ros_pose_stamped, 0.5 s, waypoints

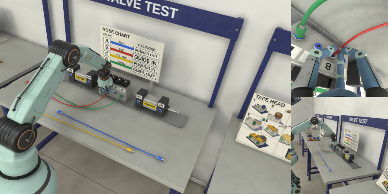R 650 29 71, 30 9 -95, -22 97 2, 7, tips 0 -15 148, 6 8 146, -7 8 147. Base. Camera -435 -690 1032, 74 30 -60, 45 -89 11
pose: {position: {x: 0.6503, y: 0.0292, z: 0.0711}, orientation: {x: -0.109, y: 0.982, z: 0.027, w: 0.154}}
gripper: {position: 0.0073}
thumb: {thumb_x: 0.0000, thumb_y: -0.0148, thumb_z: 0.1481}
index: {index_x: 0.0061, index_y: 0.0076, index_z: 0.1461}
middle: {middle_x: -0.0068, middle_y: 0.0079, middle_z: 0.1468}
base: {forward: 0.0000, left: 0.0000, turn_left: 0.000}

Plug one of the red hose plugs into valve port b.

pose: {position: {x: 0.6572, y: 0.0299, z: 0.0712}, orientation: {x: -0.110, y: 0.981, z: 0.027, w: 0.156}}
thumb: {thumb_x: 0.0000, thumb_y: 0.0114, thumb_z: 0.1324}
index: {index_x: -0.0024, index_y: -0.0108, index_z: 0.1364}
middle: {middle_x: 0.0025, middle_y: -0.0114, middle_z: 0.1367}
base: {forward: 0.0002, left: 0.0000, turn_left: 0.000}
